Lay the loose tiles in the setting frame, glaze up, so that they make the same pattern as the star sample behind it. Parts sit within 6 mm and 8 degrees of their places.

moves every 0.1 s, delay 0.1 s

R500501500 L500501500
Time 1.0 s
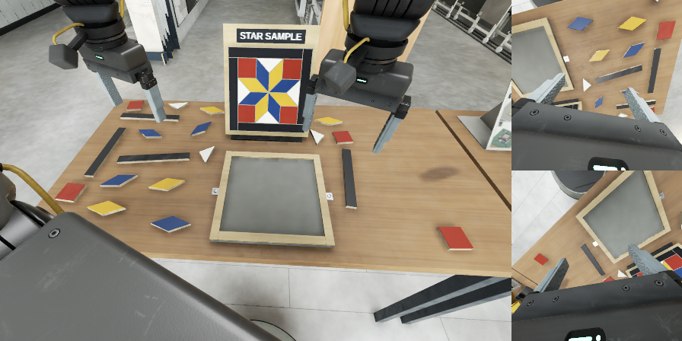C549 R537565326500600500411500546110e574487273 L441569350500600500411500546110e393486310 E527549

E509496
E533487
E567473
E601459
E627448
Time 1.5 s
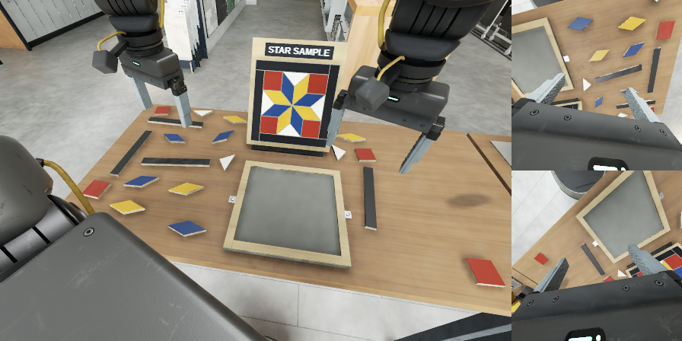C545 R556567315500600500423500563110e581489256 L467571359500600500423500563110e412488329 E539545

E639443
E633446
E613454
E579468
hold
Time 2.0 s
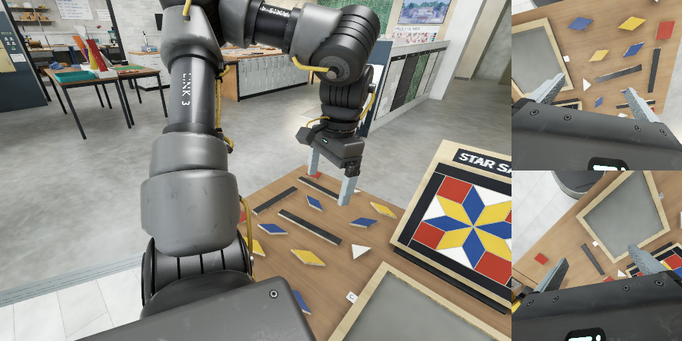C530 R596573263500600500476500597110e581494200 L551576351500600500476500597110e489494360 E576530

hold
hold
hold
hold
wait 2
B500500504
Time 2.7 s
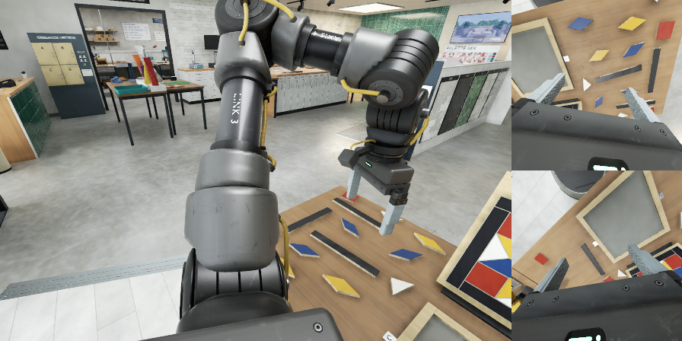C528 R598573256500600500483500598110e579495194 L559577347500600500482500598110e498494360 E580528

B500500516
B500500533
L498504501 B500500549
B500500561
R498504502 B500500570
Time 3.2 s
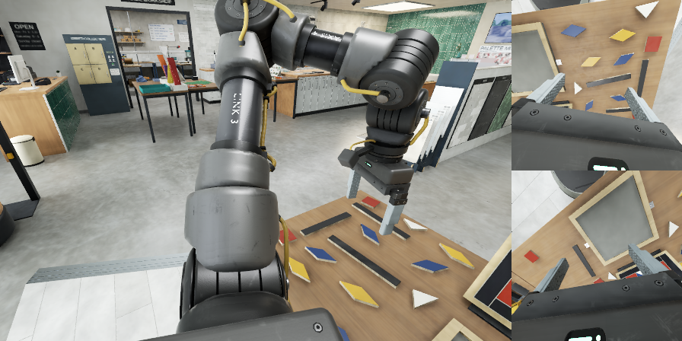C528 R598574256500600500483500598110e579495194 L559577347500600500482500598110e498494361 E580528

L498504500 B500500573
B500500571
B500500564
B500500553
L501503499 B500500537
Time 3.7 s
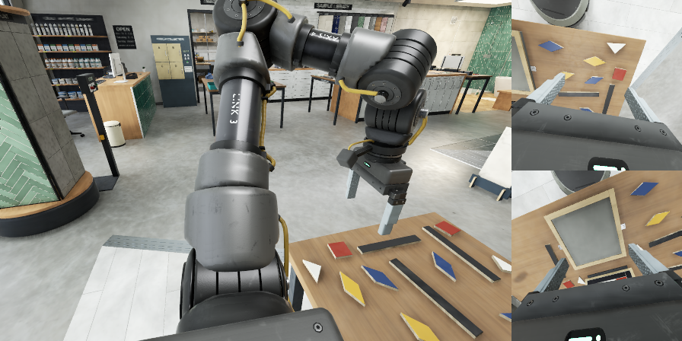C528 R598574256500600500483500598110e579495194 L559577347500600500482500598110e498495360 E580528

L502503499 B500500519
R501504497
R502504497 L502504498
hold
hold
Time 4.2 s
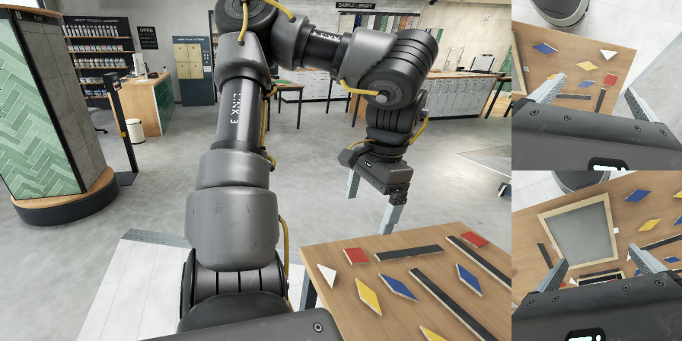C528 R598574256500600500483500598110e579495195 L559577347500600500482500598110e498495361 E580528

hold
R499501500 L500501500 E498501
R500501499 E483506
E456515
E422526
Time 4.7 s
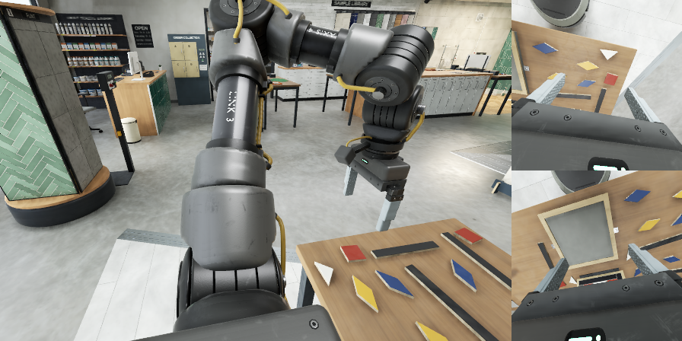C529 R596572261500600500477500597110e580494199 L552576350500600500477500597110e490494360 E577529

E390536
E364545
E349550
E345552
E352549
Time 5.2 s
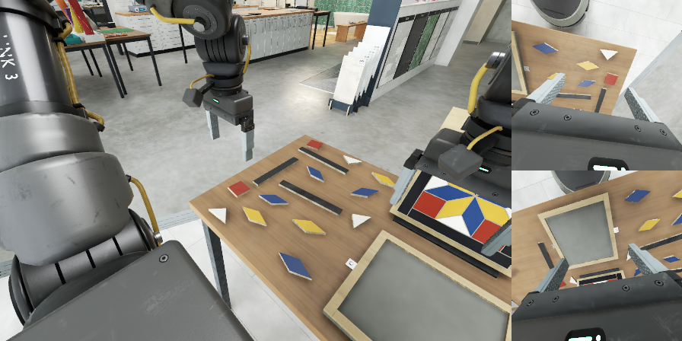C542 R554567316500600500421500562110e581489257 L464571358500600500421500562110e410489327 E538542

E371543
E399534
E434522
hold
hold
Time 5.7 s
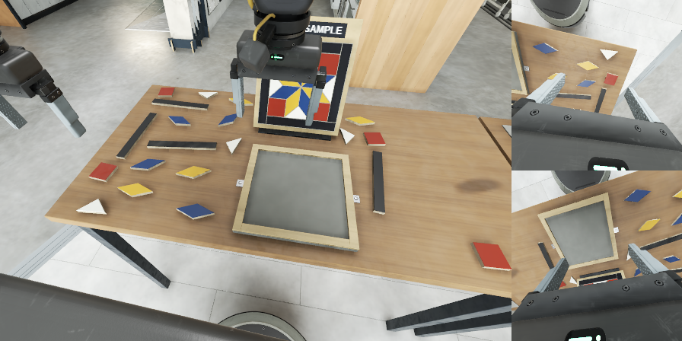C552 R505564333500600500401500515110e556486295 L405567325500600500401500515110e374485271 E509552

hold
hold
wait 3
Re499497497
R501504500500502500500
R501504500500503500500
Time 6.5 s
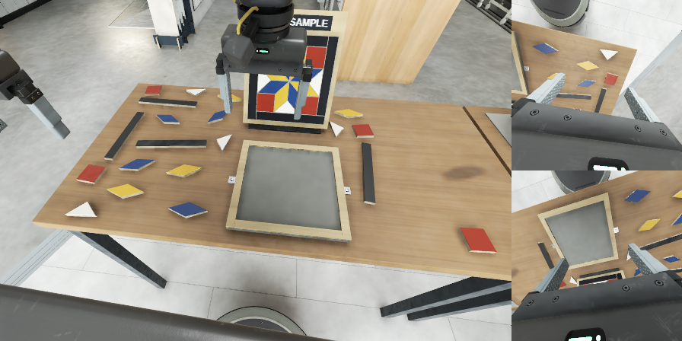C552 R504564333500600500401500514110e556485295 L405567324500600500401500514110e373485270 E508552

R503505500500505500500
R504506501500507500496
R506507501500510500500
R506507501500513500493
R508507502500515500500
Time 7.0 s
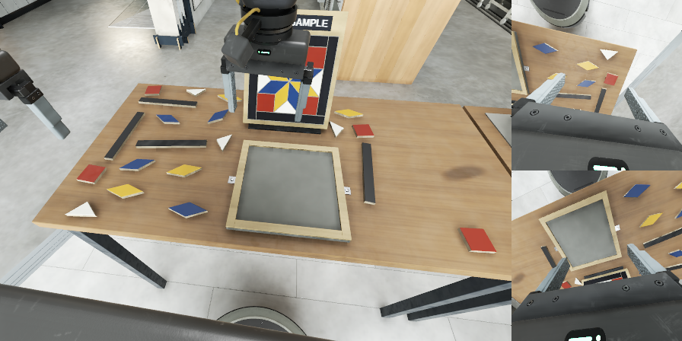C552 R505565333500600500403500526103e558486296 L405567324500600500401500514110e373485270 E508552

R510508503500517500495
R512510503500519500500
R513511503500520500494
R515511503500520500500
R517512504500520500494
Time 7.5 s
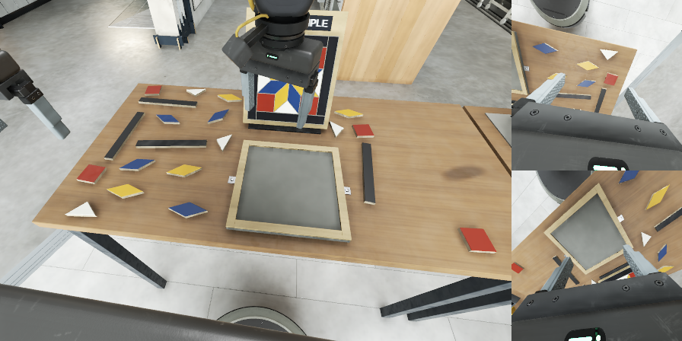C552 R510567335500600500416500554092e563489299 L405567324500600500401500514110e373485270 E508552

R518514504500520500500
R518515505500521500494
R519516504500521500500
R519516505500521500493e515502501
R519517504500520500500
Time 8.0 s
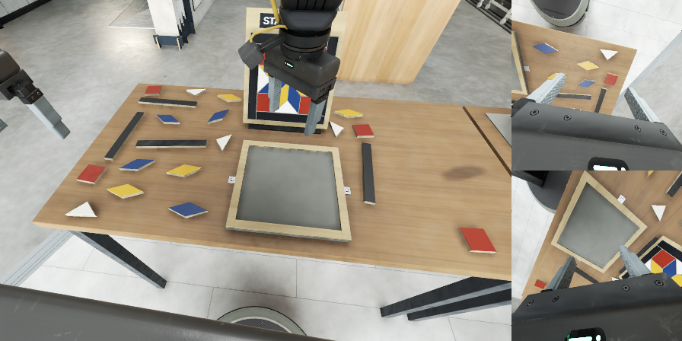C552 R519573337500600500439500579074e572493302 L405567324500600500401500514110e373485270 E508552

R520518503500520500494 L500504499
R520519503500520500500
R521520505500521500493
R520520505500521500500
R519520505500521500494
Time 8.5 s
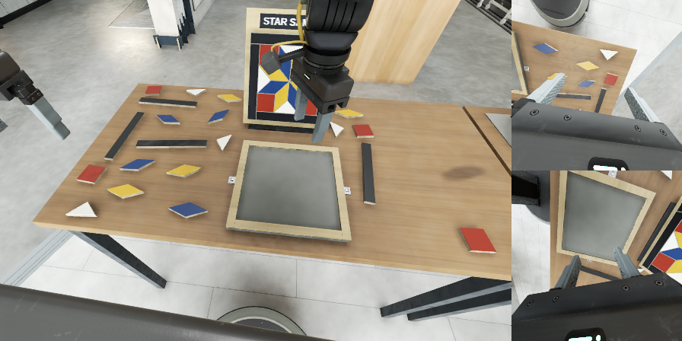C552 R529580339500600500470500595060e580497304 L405568324500600500401500514110e373485270 E508552

R519519504500521500500
R520519504500521499493
R520520504500520500500
R519520505500520500497
R519520505500520500500
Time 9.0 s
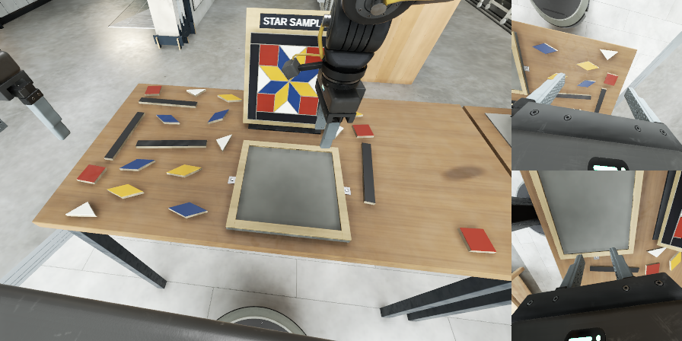C552 R538588341500600500505500600044e588504307 L405568324500600500401500514110e373485270 E508552

R520520504500521499500
R520520504501521500500
R520520505501521500500
R520520505500520500500
R520520505500520500500
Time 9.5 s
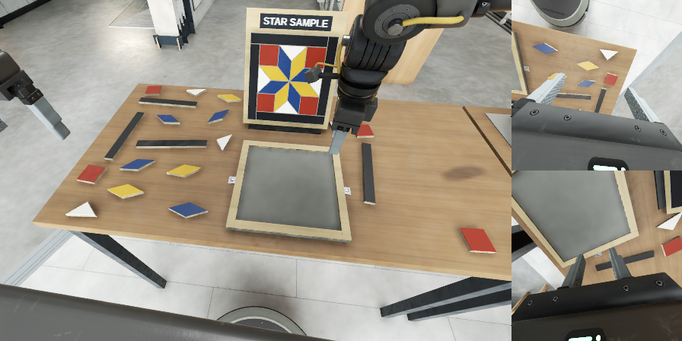C552 R547595344500600500539500592044e596511308 L405567324500600500401500514110e373485270 E508552

R520520504500521500500e513511500
R519520504500521500500
R519519504500520500500
R520520504500520500500
R520520505500521500500
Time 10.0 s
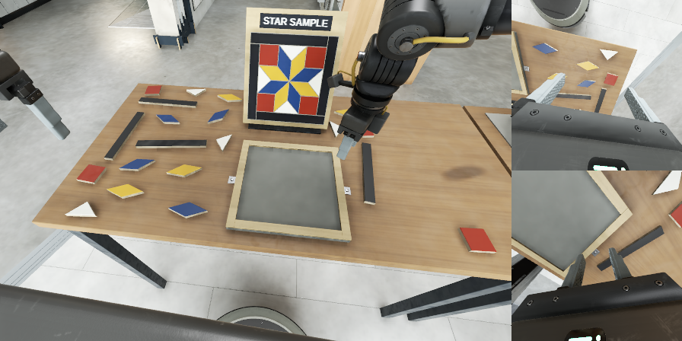C552 R557603346500600500568500574044e603517308 L405567324500600500401500514110e373485270 E508552

R520520505500521500500
R520519504500521500500
R520518504500520499500
R519518504500520499500
R518517505501520500500
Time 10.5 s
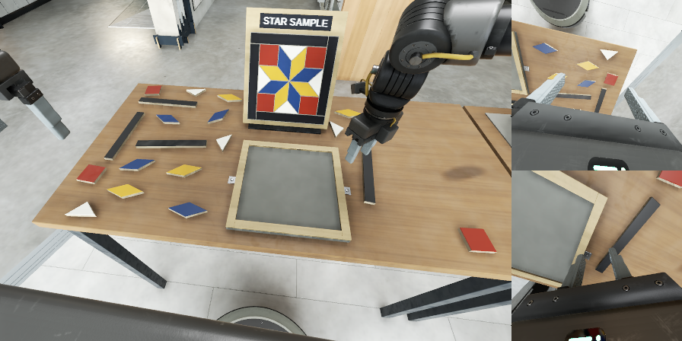C552 R567611348500600500589500546044e608523307 L405567324500600500401500514110e373485270 E508552

R517516504501521500500
R517515504500521500500
R516514504500521500500
R514513504500520500500
R512512503500519500500
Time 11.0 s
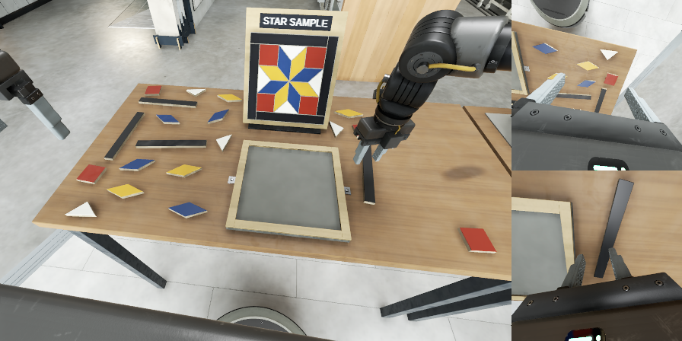C552 R575616350500600500599500512044e613529306 L405567324500600500401500514110e373485270 E508552

R511512502500518500500
R509511502500516500500
R508509502500515500500e502502499
R506508502500512500500
R504507501500509499500e500497499
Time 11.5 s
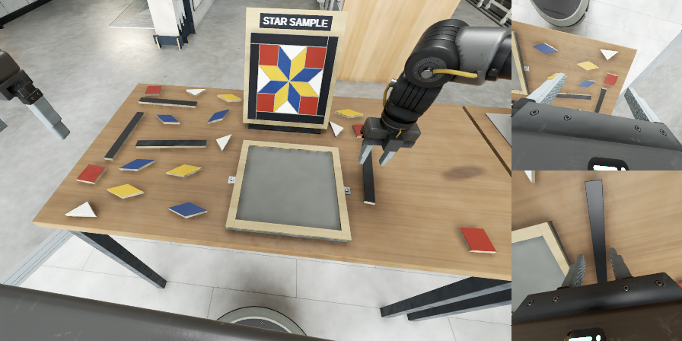C552 R580620351500600500599500484044e615531306 L405567324500600500401500514110e373485270 E508552

R502506501500506500500
R501506500500504500500e498494500
hold
R500504500501501500500
hold
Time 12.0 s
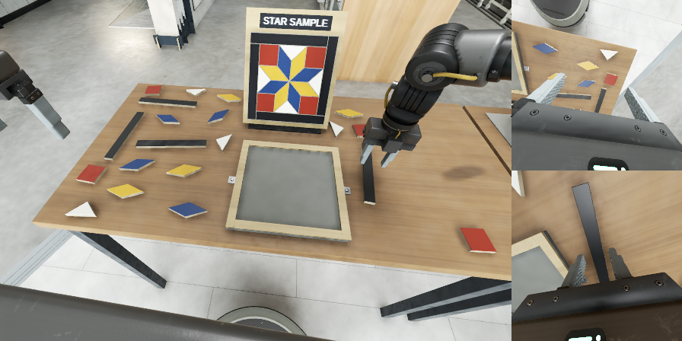C552 R580621352500600500597500476044e615530306 L405567324500600500401500514110e373485270 E508552

hold
hold
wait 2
R500506500
R500508500
hold
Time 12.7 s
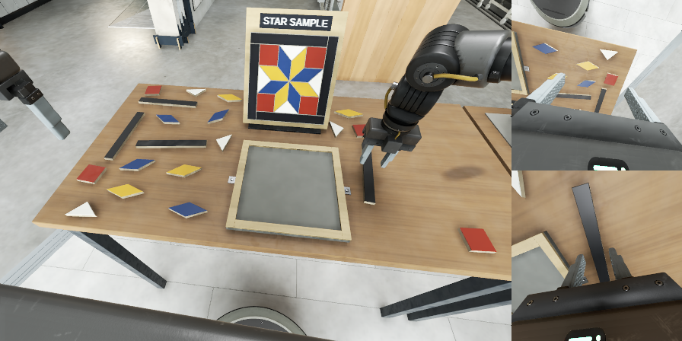C552 R580622352500600500597500475044e615531306 L405567324500600500401500514110e373485270 E508552

hold
hold
R500505499
R500507499
R500512499499500499500
R501516499
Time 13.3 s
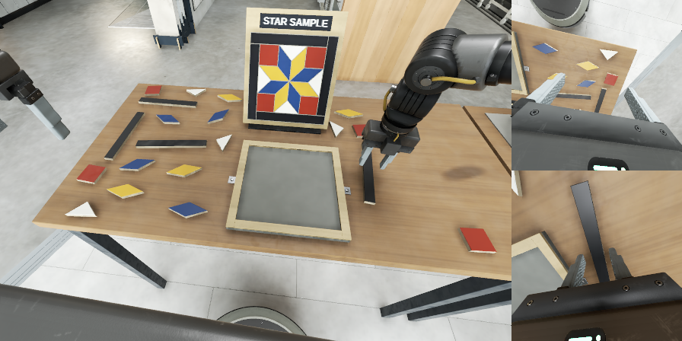C552 R580623351500600500597500475044e615532306 L405567324500600500401500514110e373485270 E508552

R500519499
R500518499
R500515500
R500510500
hold
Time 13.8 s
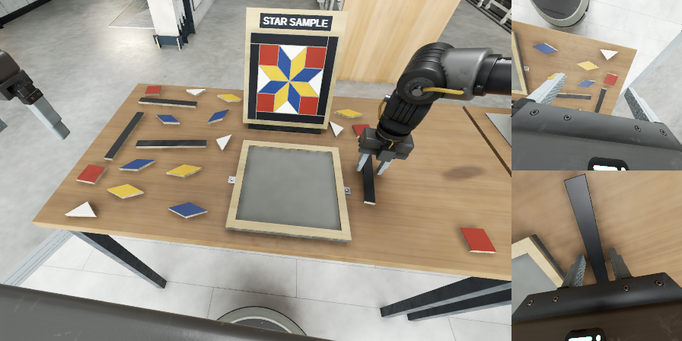C552 R580629351501600500597499475044e614535307 L405567324500600500401500514110e373485270 E508552

hold
hold
R500504500500500500496
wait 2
R500504500500500500506
R500504500500500500506
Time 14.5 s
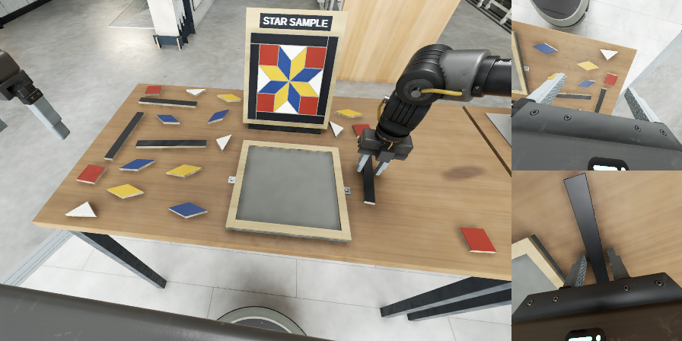C552 R580629351501600500597499475039e614535307 L405567324500600500401500514110e373485270 E508552

R500504500500500500506
R500504500500500500506
R501504500500500500506
R501504499500500500506
R500504499500500500506
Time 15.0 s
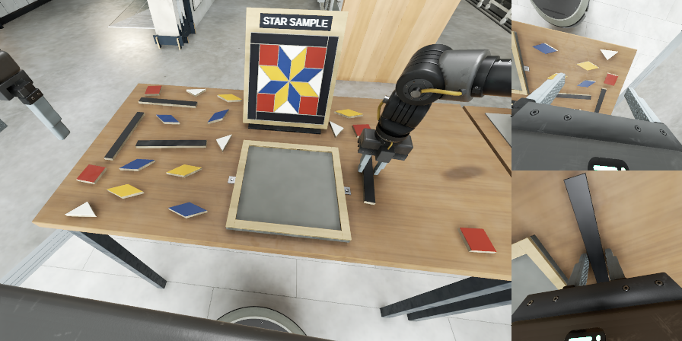C552 R580629351501600500597499475028e614536307 L405567324500600500401500514110e373485270 E508552

R500503500500500500506
R500503500500500500506
R500503500500500500506
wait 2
R500504500
hold
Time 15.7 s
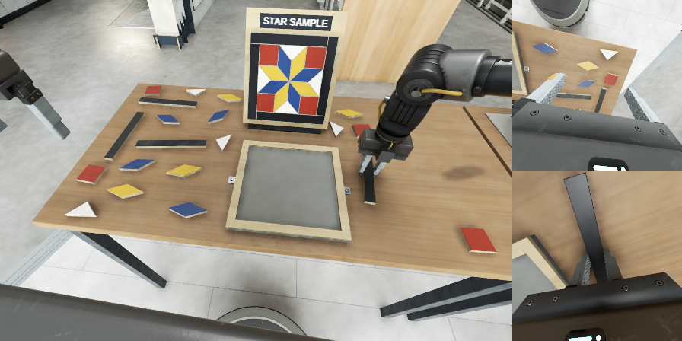C552 R580629351501600499597499475026e614535307 L405567324500600500401500514110e373485270 E508552

hold
R500502500
R500500500
R500496500
R500491499
R498487499
R495485498500499500500
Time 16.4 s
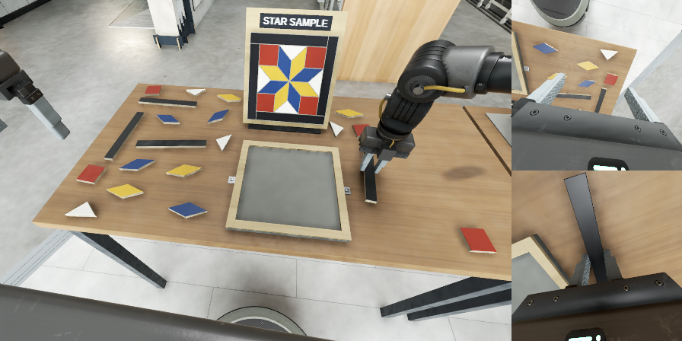C552 R581626351501600500597499475026e614533307 L405567324500600500401500514110e373485270 E508552

R488486495500498500500
R480489492500497500500
R473493489500497500500
R470498488500497500500
R470501488500496500500e486495506
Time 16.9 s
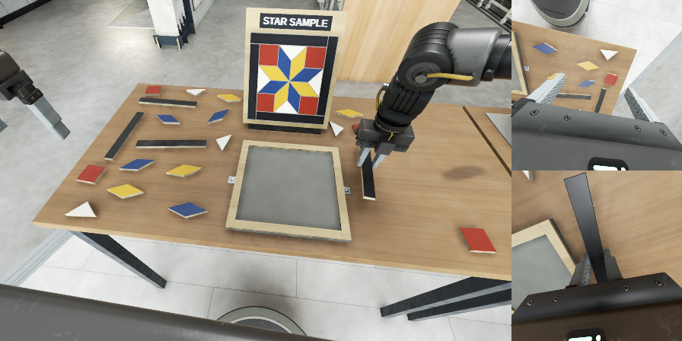C552 R572619348501600500598499479026e611529308 L405567324500600500401500514110e373485270 E508552

R470504488499496500500
R469506488499496500500
R469508488500497501500
R471510488500497501500
R475512489500497501500
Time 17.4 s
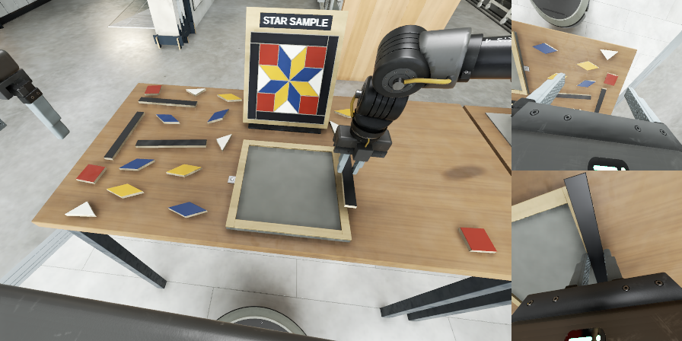C552 R557619342501600500599499485026e604529311 L405567324500600500401500514110e373485270 E508552

R482511493500497500500
R490510496
hold
R499506499
R501505500
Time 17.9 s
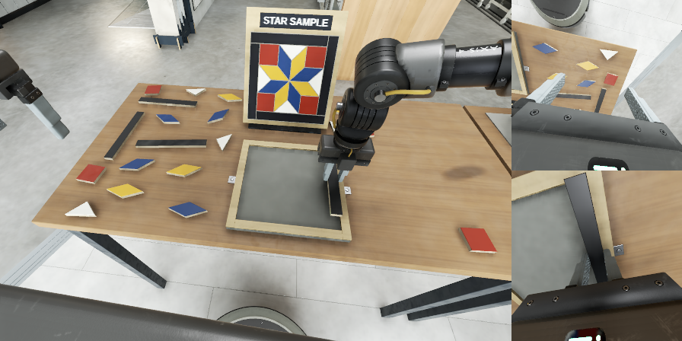C552 R551622339501600500599499488026e600531313 L405567324500600500401500514110e373485270 E508552

hold
hold
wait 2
R499504500
R499506499
R499507499
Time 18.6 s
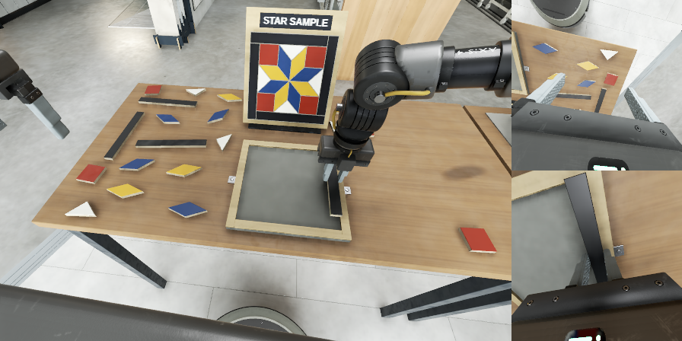C552 R551623339501600500599499488026e600531313 L405567324500600500401500514110e373485270 E508552

R499508499
R500508500
R500507500
hold
R500504500
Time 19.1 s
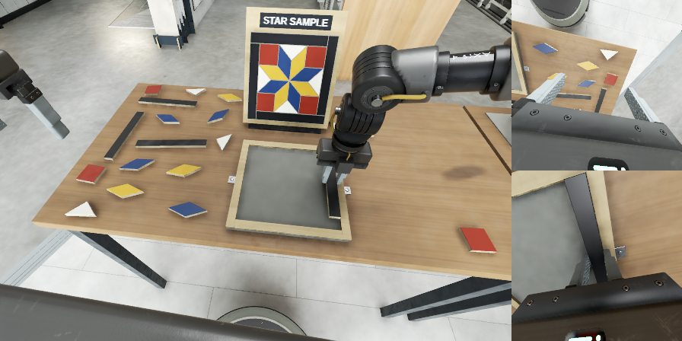C552 R551625340500600500599499488026e600532314 L405567324500600500401500514110e373485270 E508552

hold
hold
R500504500500500499514
R500504500500500499508
hold
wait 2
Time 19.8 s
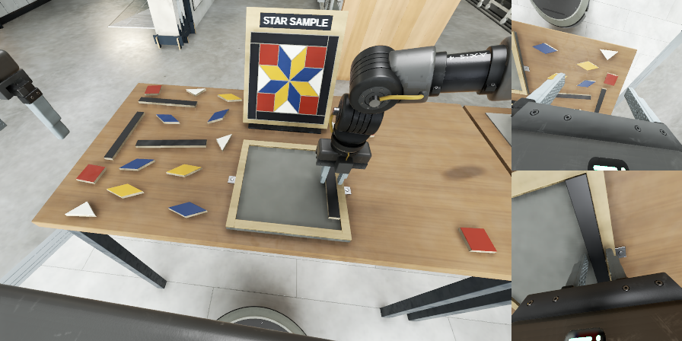C552 R551625340501600500599499488034e599532314 L405567324500600500401500514110e373485270 E508552

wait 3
R500502500
R500500500
R500495500
R500491499
R501486499
R502485498500502500505e503483495
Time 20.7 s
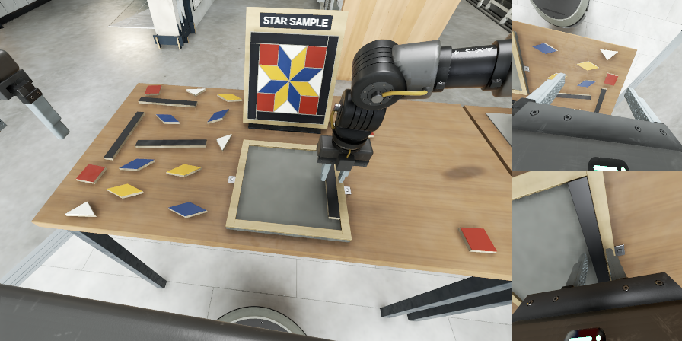C552 R551621339501600500599499488034e600529313 L405567324500600500401500514110e373485270 E508552

R506485497500505500500e504479493
R510488495500509500507e507478490
R517493491500514501500
R523497488500517501507
R530501484500519500500
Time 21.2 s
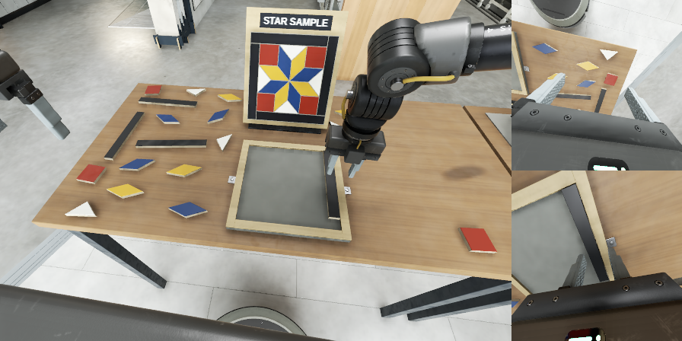C552 R557613336500600500596500471048e606522308 L405567324500600500401500514110e374485270 E508552

R535504482500519500507
R538505481500520500500e535500479
R539504480499520500507
R541503480499520500500
R541504480500520500508
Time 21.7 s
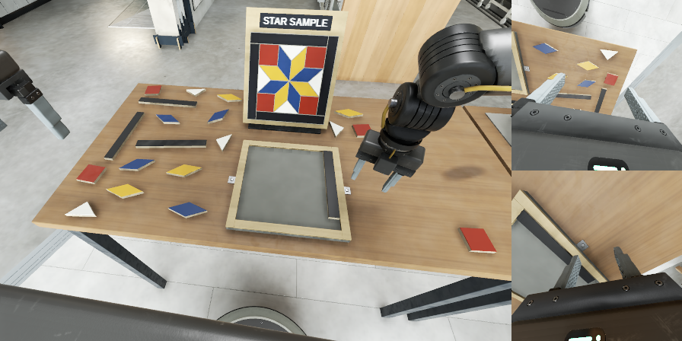C552 R575614327500600499581500441062e623523298 L405567324500600500401500514110e373485270 E508552

R541504480500520500500
R541505480500520500500
R540504480500520500500
R540504480500520500500e529504465
R541504479500520500500
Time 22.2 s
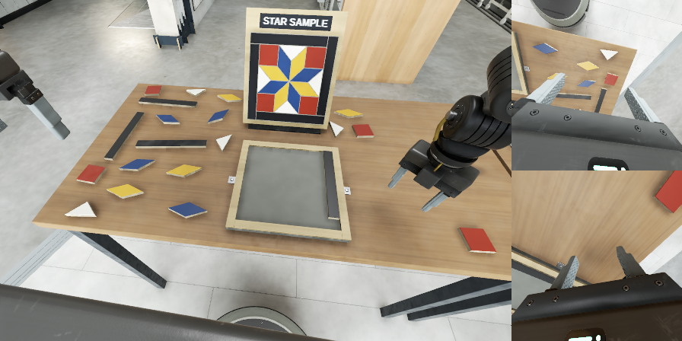C552 R594614318500600500557500418070e639526282 L405567324500600500401500514110e373485270 E508552

R541504479500519500500
R541504479500519500500e522501462
R541504480499520500500
R539505481500520500500
R537506481500520499500e516509465
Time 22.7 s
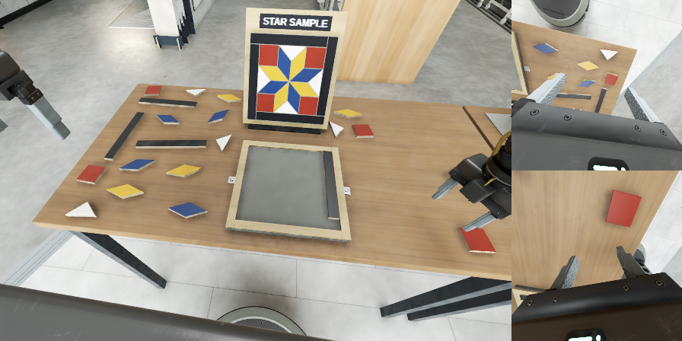C552 R614614308499600500526500404070e651529262 L405568324500600500401500514110e373486270 E508552

R533509483500519499500
R528513486499519499500
R521517489500516500500
R515519493500513500500
R509518495500508500500
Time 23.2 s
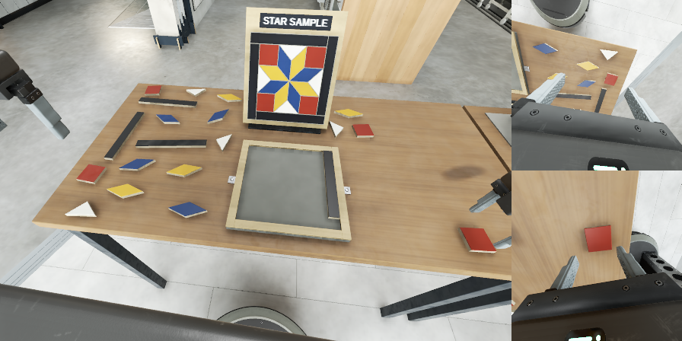C552 R626617302499600500500500400070e656534251 L405567324500600500401500514110e373485270 E508552

R504516498
R501512500
R500509500
hold
hold
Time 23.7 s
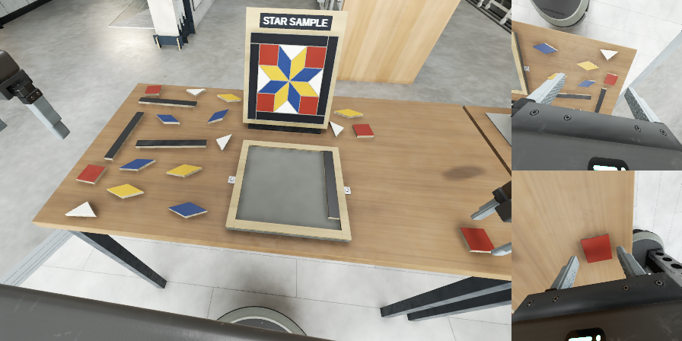C552 R628622301500600500495500400070e656536251 L405567324500600500401500514110e373485270 E508552

R500503500500501500500
hold
hold
hold
R500505500
R500507500
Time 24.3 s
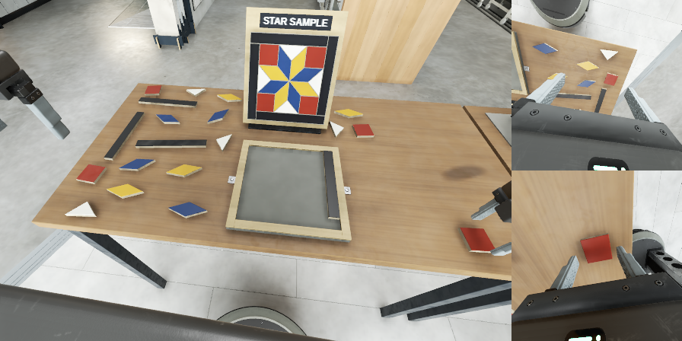C552 R628622301500600500494500400070e656536251 L405567324500600500401500514110e373485270 E508552

R500511499500500499500
R500515499
R500517499
R501517500500501500500
R501513500
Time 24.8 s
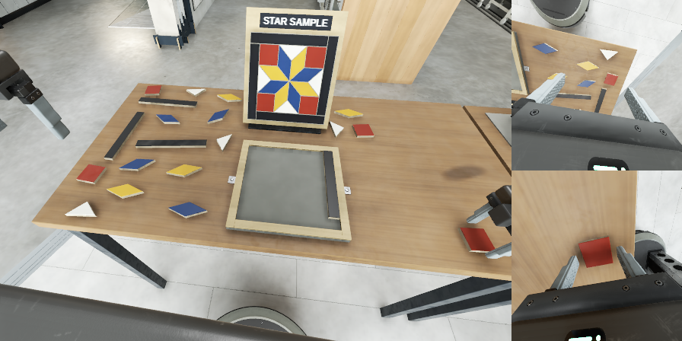C552 R628627301500600500494500400070e656538252 L405567324500600500401500514110e373485270 E508552

R500509500
R499506500
hold
hold
hold
R500504500500500500496
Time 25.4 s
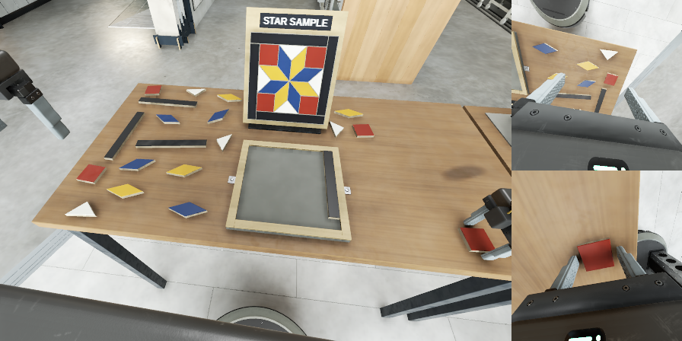C552 R628628301500600500493500400070e656538252 L405567324500600500401500514110e373485270 E508552

hold
R500503500500500500496
R500503500500500500496
R500504500500500500496
R500504500500500500496
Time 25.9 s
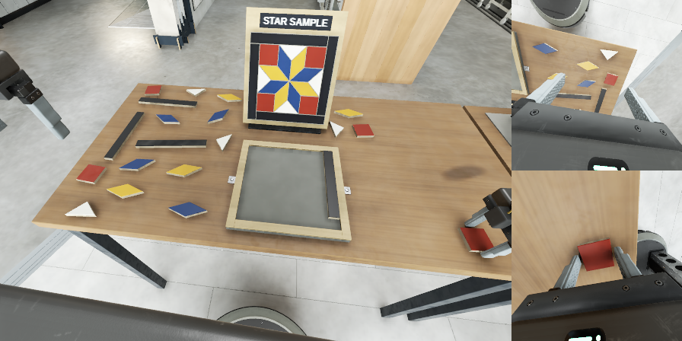C552 R628628301500600500493500400060e656538252 L405567324500600500401500514110e373485270 E508552

R500504500500500500496
R500504500500500500496
R500504500500500500496
R500504500500500500496
hold
R500504500500500500496
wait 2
R500502500
R500500500
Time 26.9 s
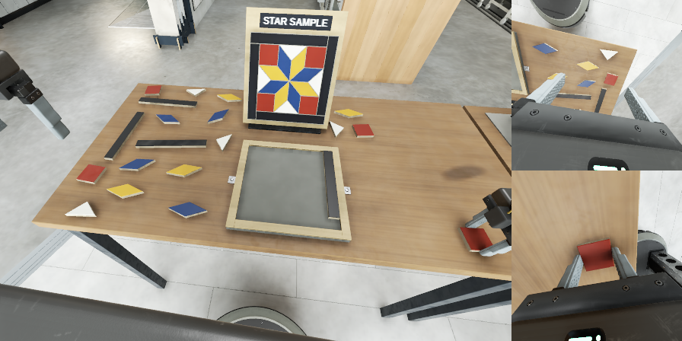C552 R628628301500600500493500400054e656538252 L405567324500600500401500514110e373485270 E508552

R500495500
R499490500
R499486500e499490497
R498484500
R495485501
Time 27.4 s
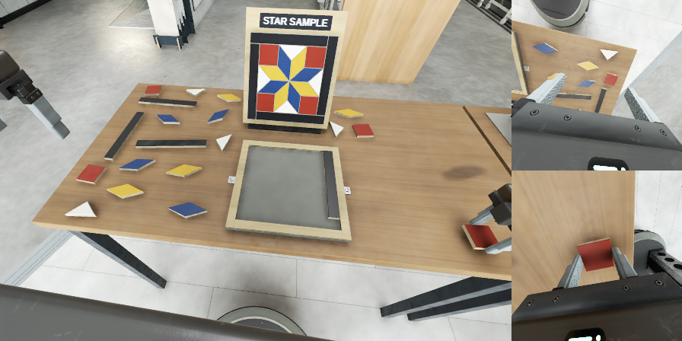C552 R628622301500600500493500400054e656535251 L405567324500600500401500514110e373485270 E508552

R490487502
R484492504
R478497505
R470501507
R464503508500501500500
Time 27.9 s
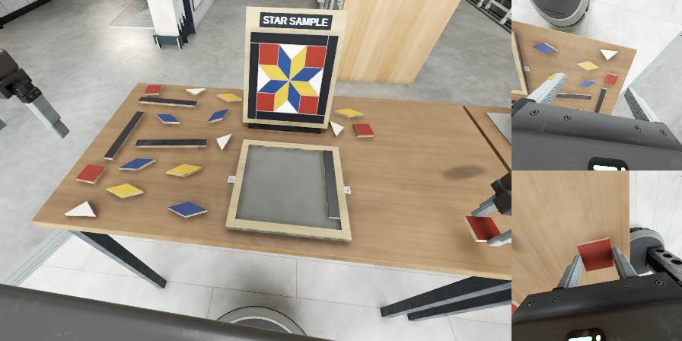C552 R621616302501600500493500400054e653531257 L405567324500600500401500514110e373485270 E508552

R459504509e484488534
R457504509
R457504509
R456504509500501501500
R456503509e474490537
